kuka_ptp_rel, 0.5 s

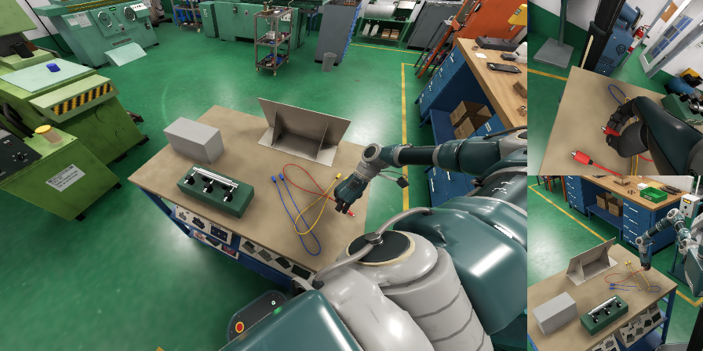R joints 32 97 -77 90 135 -67 -127, 235 -469 76, -7 -2 -100, -13 99 -1, 8, tips 15 35 124, 25 58 125, 6 59 125, -10 41 57, -22 42 51. Torso joints 822. Base. Head -30 52. Camera 115 -44 687, 53 -30 -79, -50 -87 0

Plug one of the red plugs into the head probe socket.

PTP_REL {A1 4.17, A2 -6.84, A3 7.62, A4 -1.96, A5 -5.23, A6 -4.03, A7 17.29}
GRIP(0.0)
